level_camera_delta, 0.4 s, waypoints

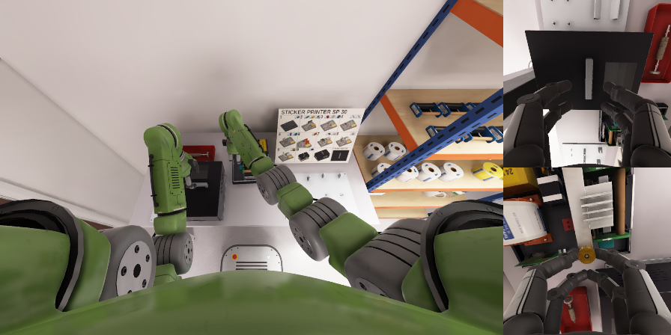R -77 720 470, 0 100 0, -7 0 -100, 17, tips 18 -17 146, 18 17 146, -18 5 145, -18 -5 145. L -251 625 308, 0 100 0, 0 0 100, 46, tips 18 31 147, 18 -31 147, -18 -31 146, -18 31 147. Base. Head 0 60. Camera 827, 0 87 50, 100 0 0

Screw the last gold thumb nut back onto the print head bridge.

R501499502501516500485t500531483i500456471m500461469r500538469 L500500500500500500501t500499500i500500499m500500500r500500500 B500500500
